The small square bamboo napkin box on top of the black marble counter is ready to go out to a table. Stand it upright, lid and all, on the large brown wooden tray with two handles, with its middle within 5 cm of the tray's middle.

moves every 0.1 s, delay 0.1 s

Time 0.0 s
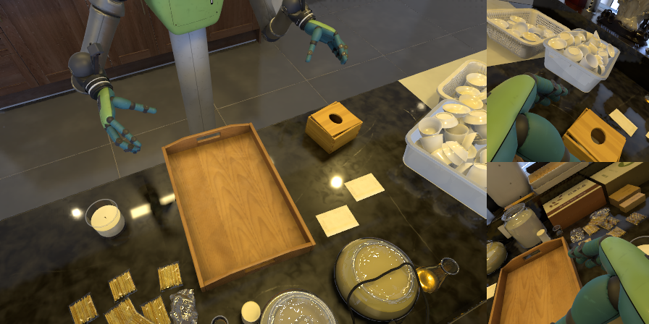C555 R433649380586548486482504402096t515488623i521606624m504606625r487607622l472604602e358681464 L564655462500552415400504502096t515512623i521394624m504394625r487393622l472396602e527693564

hold
Lt507496501i500497499m500499500
Lt537474501i501491496m500491499r500496499
Lt557443487i503475486m500478495r499487495l497496497
Lt549419466i505470479m500462483r497472485l494491493
Lt508414454i504473478m500465480r496470480l490484486
Lt485441465i503485485m500479484r496480485l491484485
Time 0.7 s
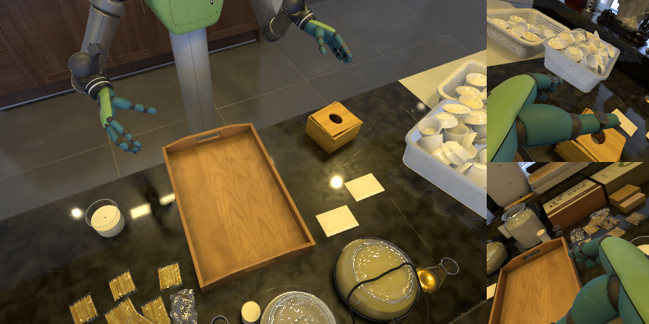C555 R433649380586548486482504402096t515488623i521606624m504606625r487607622l472604602e358681464 L564655462500552415400504502072t575458611i524372612m504369619r486377615l469393601e527693564

Lt479471484m501492492r498491491l494490489
Lt488491496m501497497r499496495
Lt492496498m500497496l499497496
Rt507504501i500503499m500501500 Ll499497497
Rt537526501i501509496m500509499r500504499
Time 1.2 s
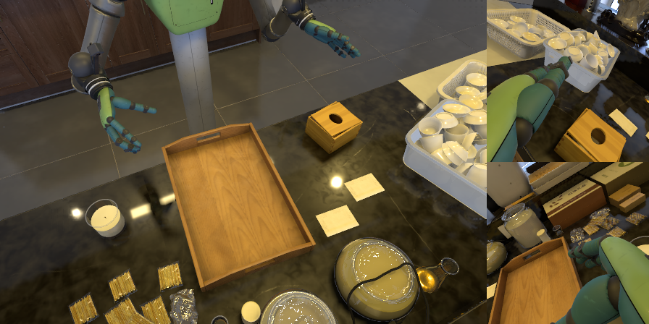C555 R433649380586548486482504402096t515488623i521606624m504606625r487607622l472604602e358681464 L564655462501552415400504502029t557398576i527360601m505347603r482356598l461380589e527693564

Rt557557487i503525486m500522495r499513495l497504497 Lt500499499l499498497
Rt549581466i505530479m500538483r497528485l494509493 Lt500499500l500498497
Rt509586454i504527478m500535480r496530480l490516486 Ll500500499
Rt485559465i503515485m501521484l491516485
Rt479529484m501508492r498510491l494510489 Lt501500500
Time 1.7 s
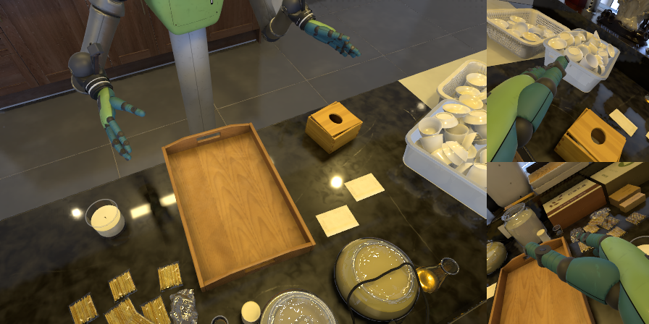C555 R433649380586548486482504402052t580573592i525635606m504645610r485634608l466612597e358681464 L564655462501552415400504502028t556396574i527360601m504346602r482355597l460377584e527693564

Rt487510496m500503497r499505495
Rt492504498m500503496l499503496
R505500503t495503499l499503497 L500500499t499500500
R514500507501500500500t499501499 L500500498500501502500t498499500
R525500513502499499500t499501500l499502497 L501501497500501503500t499500500
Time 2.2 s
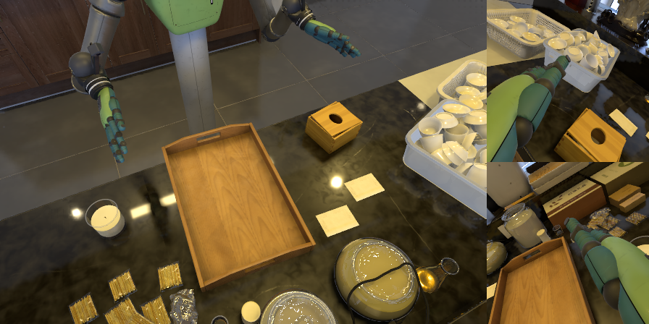C555 R434649380586548486482504402029t557603575i527640601m504653602r483645597l461621588e359682464 L564655462501552415400504502029t557397574i527360601m504346602r482355597l460377585e527693563

R534501518503499499500l500502497 L502501496499502504500
R541501521504499498500l500500499 L502501496499502504500
R545500523504498498500t501500500 L502501495499502505500
R546500524504498499500t501500500 L501502495499503505500
R547501524505498499500 L502502495500503505500t499499500
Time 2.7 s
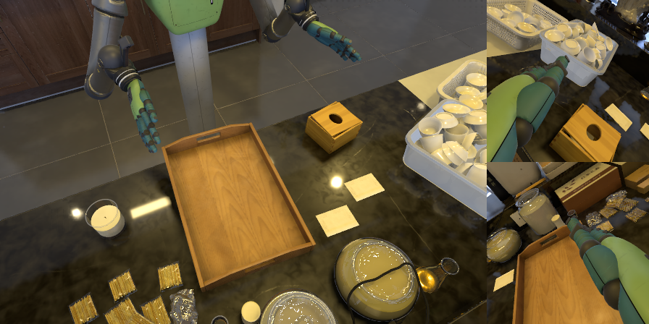C555 R453649390588547491484511402028t557603575i527640601m504654602r483645597l460623585e370685461 L565656460494551414400496505029t556397574i527360601m504346602r482355597l460377585e528692561

R548501524505498498500t501500500 L503501495500502506500
R547501524504498498500t499501500 L503501494499502506500
R547501525504498498500 L502502494499503505500
R547502524505498498500 L502502495499503505500t501501500
R548502523505498498500e539502501 L503502495499502506500i500497496
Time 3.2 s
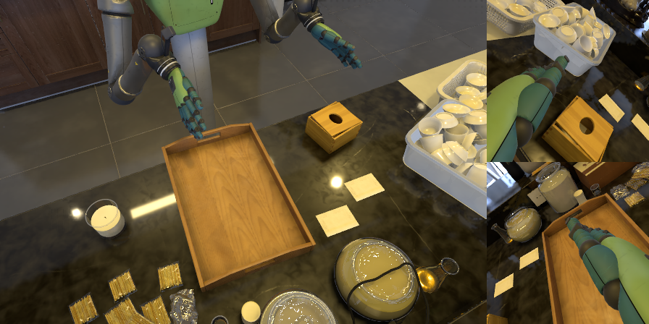C555 R479650404589545498488519403028t556604574i527640601m504654602r483645597l460623585e391689459 L565657457484549414402486510028t556396574i527360601m504346602r482355597l460377585e530691559

R548502523505498499500e530496494 L503502495499502506500t500501500
R548502524505498498500e520490483 L503502494500503506500t499500500
R547503523505498498500e518488482 L504502494500503506500t500499500
R547504522505498498500e520486482 L504503494499503507500t499499500
R549504522506498498500e521483478 L505503495499503507500t500499500
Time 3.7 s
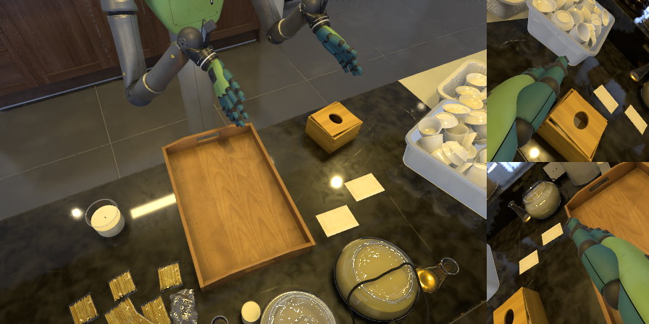C555 R506651417591541505492529405028t556604574i527640601m504654602r483645597l460623585e407686454 L567658453474545415404475516029t556396574i526360601m504346602r482355597l460377585e532690556

R548506521506498498500e520480477 L505503495499504507500
R548507520507498498500e521478477 L505503494499504508500
R547508518507497497500e523479483 L506504494499504509500t497499500
R549510517508497497500e529487496 L507505493499504510500t496499500
R544512512509497497500e529496508 L509505494499505511500t498499500
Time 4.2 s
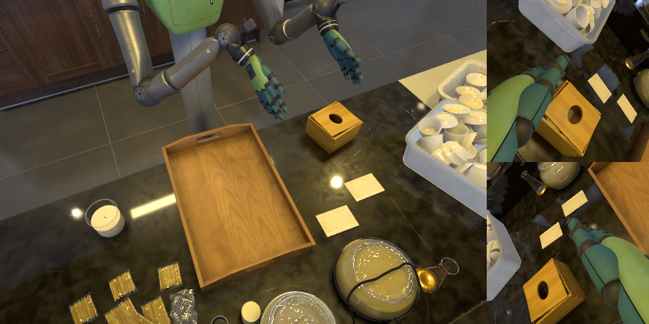C555 R533654429592536513497540409028t556604574i527640601m504654602r483645597l460623585e419676443 L569659450462538416411461523028t556396574i526360601m504346602r482355597l460377585e534689553

R538515507510496496500e523500512 L510506495499506512500t502501500
R527515502509497496500e514501509 L509506496499505510500
R514512497507498497500 L506504497499503507500
R505507496 L504502499499501504500
R501503497
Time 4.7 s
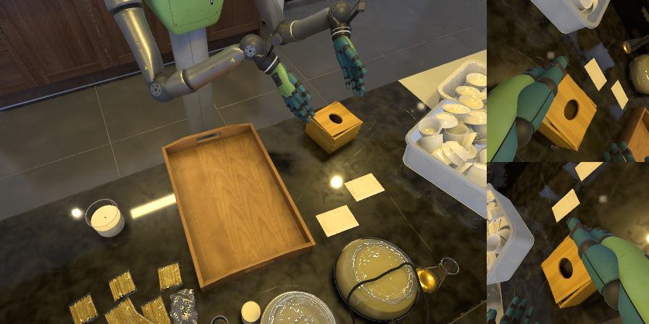C555 R551661432593527523505554416028t556604574i527640601m504654602r483645597l460623585e430675447 L573662448448528419422446532028t555396574i526360601m504346602r482355597l460377585e537687549

hold
L499500500500500500500
hold
R502504500 L499504498
R505511500 L498511495
R508520499 L497520491
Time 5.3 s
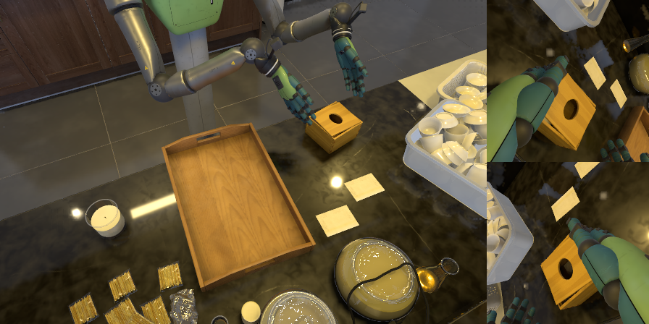C555 R552663432593527524505555417028t556604574i527640601m504654602r483645597l460623585e430675448 L573663447447527419423445532028t555396574i526360601m504346602r482355597l460377585e537687549

R510528498501500500500 L496529487
R511531498 L495532485500501500500
R512532499e503504508 L494532486
R512527501e505502507 L492527487
R512517504e508501507 L491518489
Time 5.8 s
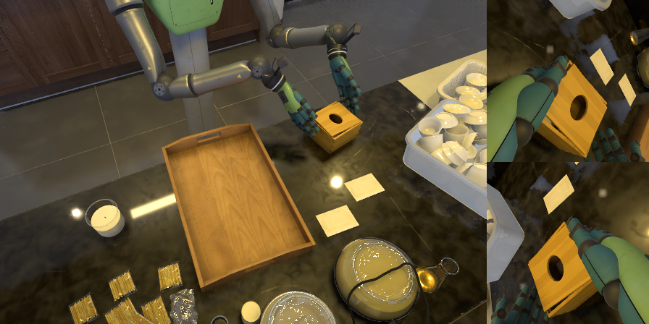C555 R557678431593527524506556417028t556604574i527640601m504654602r483645597l460623585e431678452 L571677440446527420423445533028t555396574i526360601m504346602r482355597l460377585e531690548

R512509506e509499505 L490510491
R510505506e508496501 L491504493
R509502506e507495497 L491501493
R509500507500500500500i500502498e507494496 L490501493i500499498
R508499507i499501499m500499501e505494495 L491500494r500500501
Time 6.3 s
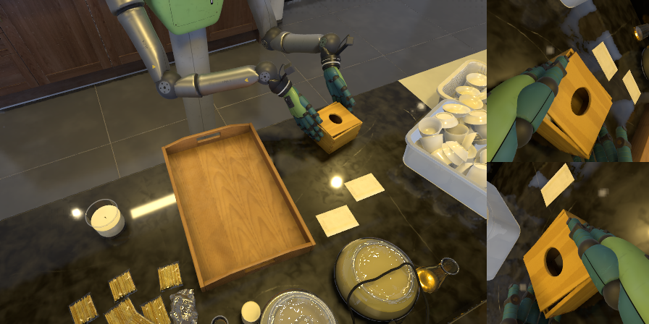C555 R563683433593527523504555417030t556604574i527644597m505654601r483646597l460623585e435677453 L567683436448528419422446532031t555396574i527356596m504345601r482355596l460377585e527692547

R506497506i499500499l500499501e503494493 L492498495i500500499m500502503r500501502
R504492505m500497504r499497503l500499501e501491489 L494493496i500501501m500503504r500502503l500500501
R504486505m500496505e501490489 L495487497i500502501m500502503
R504480505i500497502m500495505r500496505l500499502e503491492 L495481497499502502500i501502501l500502502
R504477505i500497503r500497504e504492494 L495478497i501502501l500501501
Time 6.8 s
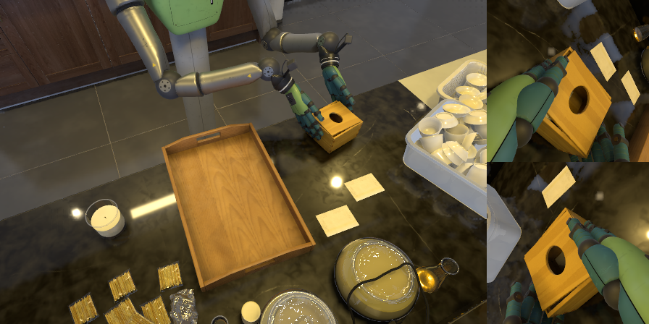C555 R564681433593529521502555416032t556604574i526646593m504656599r482647595l460624583e436673449 L566680435449529419422446530032t555396574i526354594m504344599r482353595l460375583e527692545

R504478505i501497502m501495506r501496505 L494479497i501502500m501503504l500501501
R504481505i501498501m501496505r501496505l501498503 L495482497i501501500m501504504r500503504l500502503
R504486505i501498500m501496505r501496505 L495488497i501501498l500503504
Ri501499499m500495506r501496505 Li501504503r500504505l501504504
Ri501500497r500495505l501497503 L495497497m501507507r500505505l501504504
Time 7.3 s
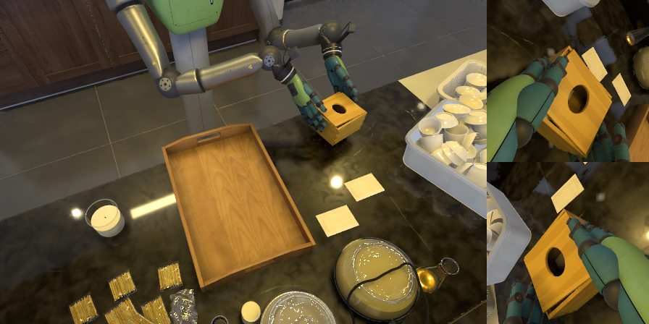C555 R564671433593529521502555416031t556604574i527645595m505655600r482646596l460624584e438670447 L566671435449529419422445530033t555396574i527354592m504344598r482352594l459375583e530690543

Ri500499500 Li500503504
Rm500494507 Li500502504
Ri500501500 Lr500506506l501503504
R502496504i500499502r501495506 L492497495i499503504m500506506
R498494501501498497500m501494507r501494506 L489495492498503502500m500506507
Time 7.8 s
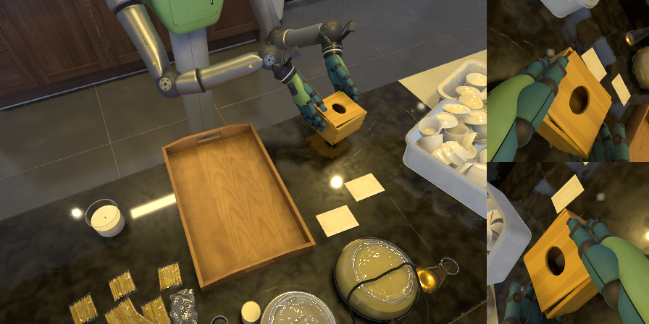C555 R564671433593530521502554416031t556604574i527645593m504655600r482646596l460623585e438669447 L566671436449529419421446530031t555396574i528355594m504345599r482354596l460377585e530690543

R492492497501499497500i499498504m501493508 L483493488498504502500i499503504m500507507r501506506
R487491493502500497500i499498504m501493508r501494506l500498503 L478492484498505503500m501508509r501506506
R480490487502500497500m501493507r501494507e481501489 L471491479498506503500i500501501m501507507r501506506l500502502
R474490483502501497500i499497504r501495506l500498502e475501487 L465491474499507502500i499502502m501507507r501506506e503495487
R470492480501502497500m501493507r501494507e472503488 L459493471499507502500m501507507r501506506e506494488
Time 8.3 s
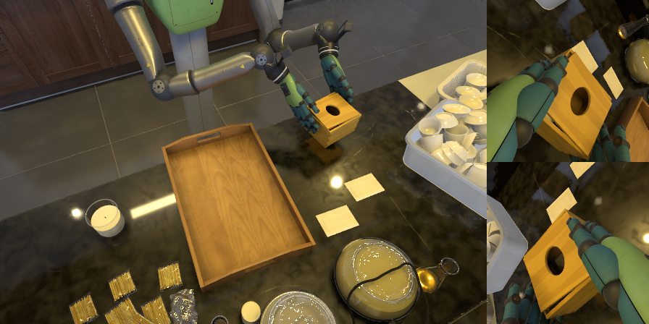C555 R556668428594529518499554416031t556604574i527645595m504654601r482645597l460623585e431670443 L559668430446529421423446533030t555396574i527356596m504347601r482356597l461378586e529689538

R468494479501502497500i500498503l500499501e469504490 L457495469498507503500i499501502l500501501e507493488
R467496477502502497500i500498502l500498501e468503491 L456497468498508503500r501505506e503493485
R467498478502501497500e468503493 L457498469498508503500m501507508e504492483
R467498478501501497500i500497503m502493507e467502494 L457499469498508503500i500503504r501506507l500501501e502492482
R467499477501502497500i500497503l500498503e467501494 L456499469499508502500m501507508r501505506e503490480
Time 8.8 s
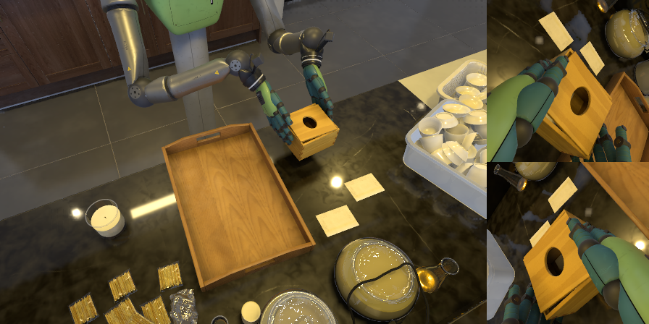C555 R536666413595529509491554417030t556604574i527644597m504653602r482644598l460622586e415671437 L540666415439529426426446539030t555396574i526356595m504347601r482355597l460378586e533685531

R468500477501502497500i500499501r501495505l500499502e468499495 L455498469499508502500m501506507e504488479
R468499477501502497500m501494506r501496504l500498502 L455498469498508503500e508484479
R468499477501502497500l500500499 L455498469498507503500e509482477
R469498477501501497500i499499500 L456498469499507503500l500501501e507480475
R468498476501501498500i499499500r501497503l500501499 L455498469499508503500i500504504e507477472
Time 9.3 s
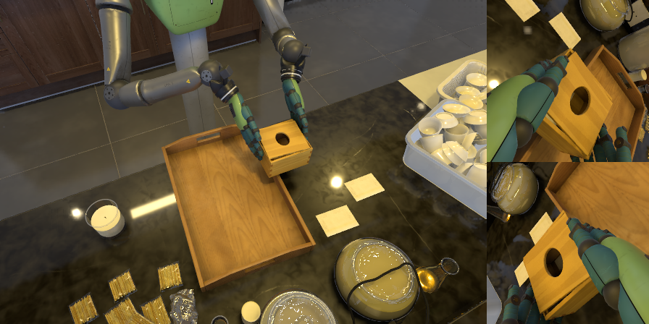C555 R516666397596529499483554418029t556604574i527643598m505652603r483644599l460621587e397671434 L520666399433529432430446546030t555396574i527356596m504346601r482355597l460378585e537677520

R468499476501502498500i499499499l500501499 L456498470499508502500m501507508e500479472
R469500477501502497500i500500498l500500501 L457499471499508502500i500504505l500500501e488485471
R471501479501501497500i500501497m500495506l500501500 L459500473498507503500i500504505m501506507e480491473
R476504482501501497500i500501496r500497503 L463502476498506503500m501507508
R479506483501501497500i500502496m500495506 L466505478499506502500m501508508l500500499
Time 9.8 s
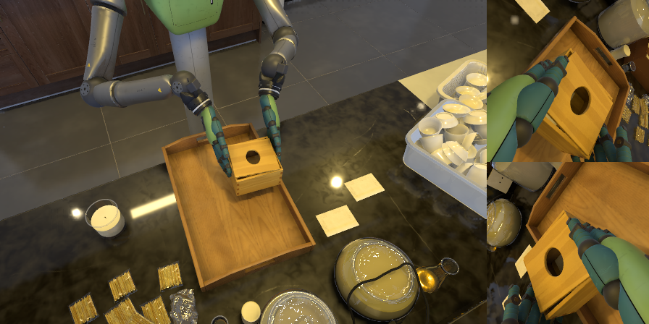C555 R496666382595529491476554419030t556604574i527644597m505653602r483644598l460623586e380667434 L500666384427529438435445552030t555396574i527356597m504346602r482355598l460377586e535668506

R482510486501500497500i500502495l500501499 L470509481499506502500m500510510
R486513489500499497500i500502496m501494507 L474513485499505502500i500503503
R492514493500499498500i500499501m501494507 L480515490m500507506
R497513496i500497505l500499501 L484514493499503503500r500503504
R501513500i500497506l500498502 L489513496499503503500i500502501m500505505r500503503
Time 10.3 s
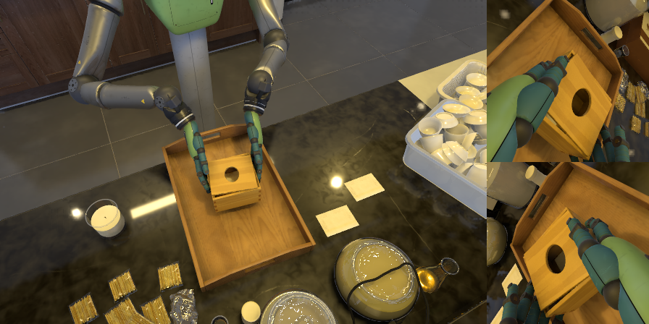C555 R485673374595529487472554421032t556604574i527647591m504656599r482646595l460625583e372667436 L488673375424529442437446556028t555396574i527358599m505348604r483356599l461379587e526666498

R503511502500498497500i500497505m501493508r502495507l500499501 L491511498m500505505l499498497
R505509502r502495507l500499501 L492509499i500501501m500505505r500503503e500500499
R505508503i500497504r502494507l500498502 L493507499i499503503m500504504l499498496e503498499
R506507503i500496505m501493508r501494507 L493506499r500502502e503497499
R506505503m501492507r501495506l500498502 L493505500i499502503r501502501l500498496e503497499
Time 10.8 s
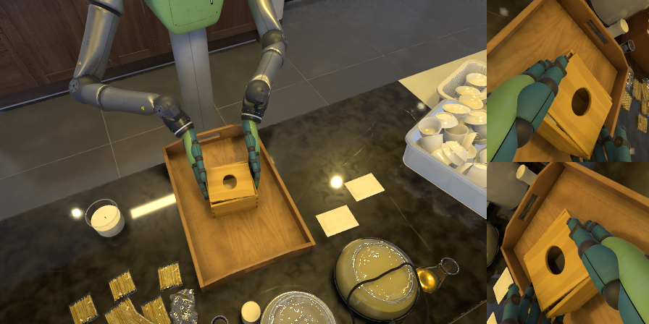C555 R483680373595529486472554421031t556604574i527645594m504655601r483646597l460623584e371669439 L487679374423529443438446556028t555396574i527358598m504348603r482356599l460379587e525667498

R506504504 L493504500i500503503l500500499e502498499
Rm500491508 Li500502503r500502501
Ri498497503m499492508r499495505 Li500501501r499502500l500501500
Rm498493507r499494505 L492500499500503503500i499501502m499503503r499501499l500498497
Ri498497504r498495504 Li499501501r498501498
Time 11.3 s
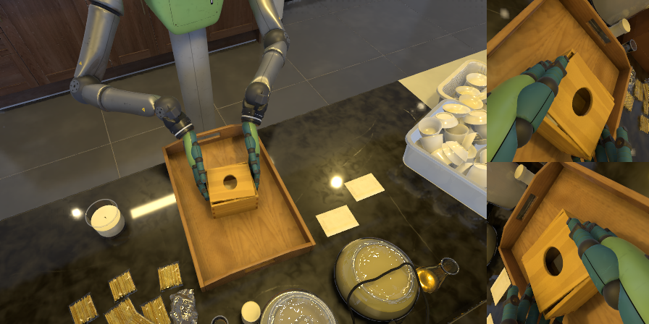C555 R483681373594530486471553420030t556604574i528644596m506653602r484645598l460622585e371669439 L487681374424529443437446556029t555396574i527357598m505348603r484356599l461379588e527666498

R504501503m497493507 L495500500r498500498l499498497
R501501502r498495505 L500500501i500501502m498504505r499498497l499498497
R497501501i499496504m497493507e491495499 L504500502i499502502r500500501l499498496
R492500501i499495504m497494507r499497503l500501499 L508499504m498503504r500499501
R488494503m498496505 L511494508i500501501
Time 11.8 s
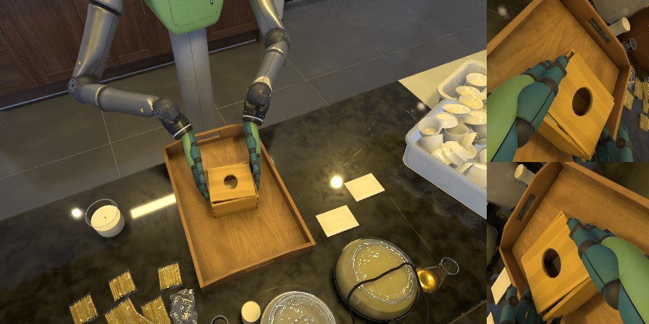C555 R482681373595529487473554420027t556604574i526641600m505650605r482641601l460622586e369668439 L488681374422528444439446557029t555396574i527357597m505348603r482355595l460378587e527666499

R483486506i501503497m499498502r500503498 L513486513i501499499m499501501r501500501
R482477513i501505495m501505495r500504496 L509477519m501498497
R484471520i501504496m501507493r501504496 L504470525i500499499m501497496
R487468525m501506494 L500468529
R488469527e481485500 L498470530
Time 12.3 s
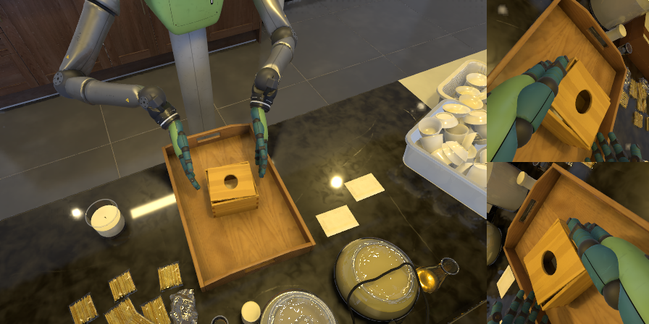C555 R474672378595527488474555421028t556604574i526643598m503651605r482644598l460623585e359663440 L493671383422527444440445558029t555396574i527357597m504348603r483355597l460378587e535667505

R488470529e481483500 L497470531e517499514
R487471530 L497471532
R487473529 L498473532
R488477527 L498477530
R490483523 L498483524
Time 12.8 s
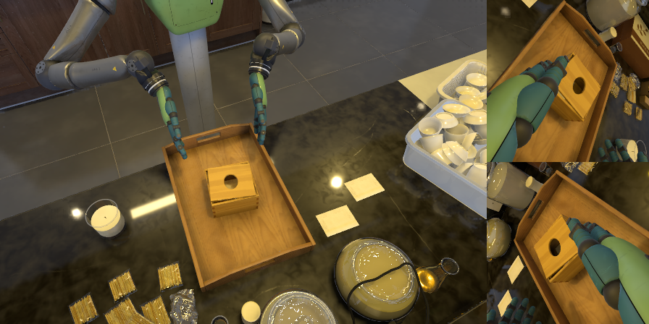C555 R467656394596527488474555420029t556604574i526643597m504653602r483645597l460623585e350656441 L491655400422527444440445558029t555396574i527357597m504347602r483355597l460378586e543668513

R493488517 L499488518
R496493509 L499494510
hold
L500500500l500498498
hold
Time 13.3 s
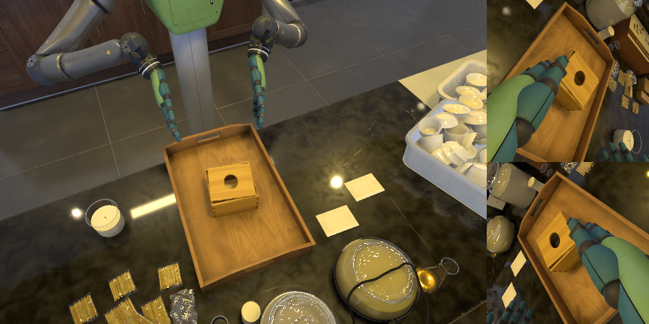C555 R463650402596527488475555420029t556604574i526643597m504653602r483645597l460623585e346652442 L491650409422527444440445558029t555396574i527357597m504347602r483355597l460378586e546668516

hold
Ll500498498
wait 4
Ll499499499
hold
hold
hold
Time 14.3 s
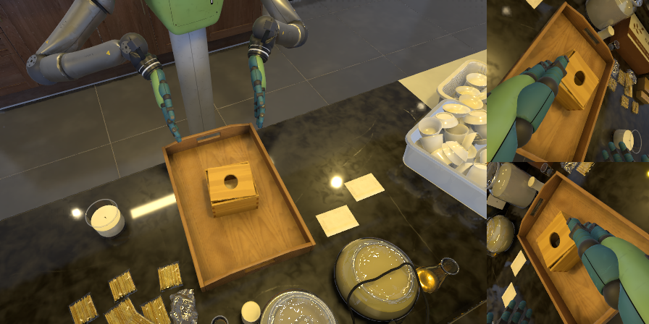C555 R463650402596527488475555420029t556604574i526643597m504653602r483645597l460623585e346652442 L491650409421527444440445558029t555396574i527357597m504347602r483355597l460375583e546668516

Ll500501501
hold
Ll500501501
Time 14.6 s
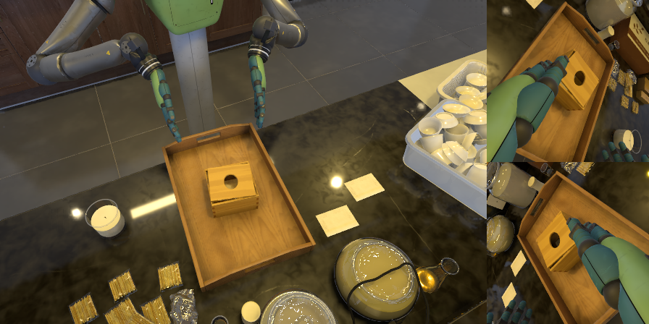C555 R463650402596527488475555420029t556604574i526643597m504653602r483645597l460623585e346652442 L491650409421527444440445558029t555396574i527357597m504347602r483355597l460375583e546668516

Ll501501501
done
